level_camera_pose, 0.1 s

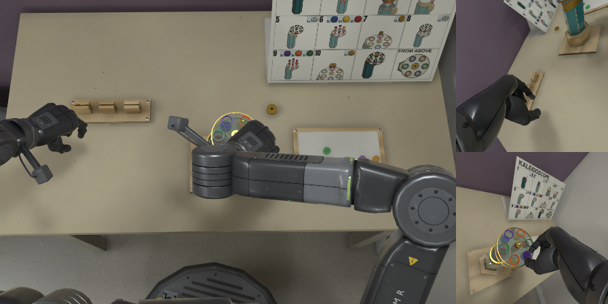R 39 879 286, -3 100 5, 69 -2 72, 4, tips 15 34 125, 16 62 125, 7 45 64, -10 42 57, -22 41 52. L -328 961 333, -1 100 0, -65 -1 -76, 13, tips 15 -27 125, 15 -67 125, 7 -44 74, -10 -40 66, -21 -39 60. Base. Camera 1091, 1 95 31, 100 -1 0
R510720321497600505569498572004t500500500i500500500m500500500r500500500l500500500 L418740333499600500435499424013t500500500i500500500m500500500r500500500l500500500 B500500500

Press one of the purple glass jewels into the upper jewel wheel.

R509720321497600505569498572000t501508498i501492498m500499501l501500501 Li500501500
